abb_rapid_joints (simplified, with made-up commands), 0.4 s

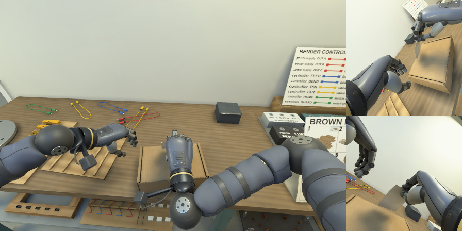R joints 76 19 -111 125 -27 -107 102, 507 1 1061, 85 6 -52, 52 4 85, 0, tips 15 43 122, 20 52 125, 5 53 125, -11 45 120, -28 50 109. L joints 51 63 -53 124 64 -47 16, 503 152 1034, 22 -21 -95, -69 65 -31, 29, tips 15 -25 125, 21 -69 125, 4 -69 125, -12 -70 122, -27 -72 109. Torso joints 732. Base. Camera 137 0 1457, 79 -1 -61, -1 -100 0
T_ROB_R: MoveAbsJ [76.4,19.4,-110.9,124.7,-27.3,-107.4,101.6], v10, fine, tool0;
T_ROB_R: g_MoveTo 0.0;
T_ROB_R: Set_thumb [14.5,43.4,122.0];
T_ROB_R: Set_index [20.3,51.6,125.2];
T_ROB_R: Set_middle [5.2,53.4,124.7];
T_ROB_R: Set_ring [-11.4,44.7,119.7];
T_ROB_R: Set_little [-27.7,49.9,109.3];
T_ROB_L: MoveAbsJ [51.1,62.9,-53.4,124.5,63.6,-46.5,16.1], v10, fine, tool0;
T_ROB_L: g_MoveTo 29.1;
T_ROB_L: Set_thumb [15.2,-24.9,124.5];
T_ROB_L: Set_index [21.1,-69.0,125.1];
T_ROB_L: Set_middle [4.1,-68.9,125.3];
T_ROB_L: Set_ring [-12.2,-69.6,121.8];
T_ROB_L: Set_little [-27.2,-72.0,109.1];
Set_torso [731.9];
Set_base [0.0,0.0,0.0];

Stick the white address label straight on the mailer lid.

T_ROB_R: MoveAbsJ [76.4,19.6,-110.9,124.7,-27.3,-107.2,101.7], v10, fine, tool0;
T_ROB_R: Set_thumb [21.5,70.4,107.0];
T_ROB_R: Set_index [19.3,29.2,113.5];
T_ROB_R: Set_middle [5.2,41.4,117.7];
T_ROB_R: Set_ring [-11.4,44.6,119.7];
T_ROB_R: Set_little [-27.7,50.6,109.2];
T_ROB_L: MoveAbsJ [51.1,62.8,-53.5,124.5,63.5,-46.5,16.1], v10, fine, tool0;
T_ROB_L: g_MoveTo 29.2;
T_ROB_L: Set_thumb [15.3,-24.5,124.6];
T_ROB_L: Set_index [21.1,-68.7,125.6];
T_ROB_L: Set_middle [4.1,-69.1,125.4];
T_ROB_L: Set_ring [-12.2,-69.5,121.8];
T_ROB_L: Set_little [-27.3,-71.8,109.1];
